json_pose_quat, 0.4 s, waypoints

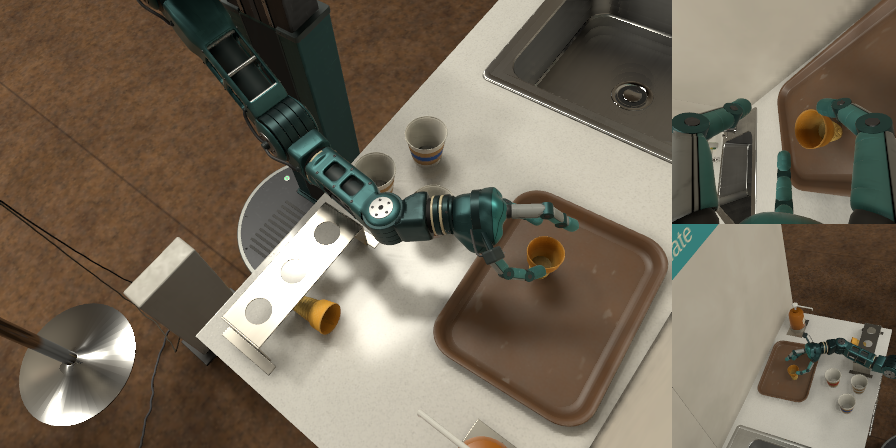R 49 741 1045, -48 74 -47, 25 -40 -88, 84, tips 0 -50 153, 44 25 152, -43 25 152. Camera 467 841 1830, -28 -42 -86, -63 76 -17
{"arm": {"position": [0.049, 0.741, 1.045], "rotation": [0.495, -0.822, -0.238, 0.149], "gripper": 0.084, "thumb": [0.000, -0.050, 0.153], "index": [0.044, 0.025, 0.152], "middle": [-0.043, 0.025, 0.152]}}

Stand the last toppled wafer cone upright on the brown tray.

{"arm": {"position": [0.150, 0.690, 1.030], "rotation": [0.308, -0.930, -0.189, 0.073], "gripper": 0.085, "thumb": [0.000, -0.051, 0.153], "middle": [-0.044, 0.025, 0.152]}}
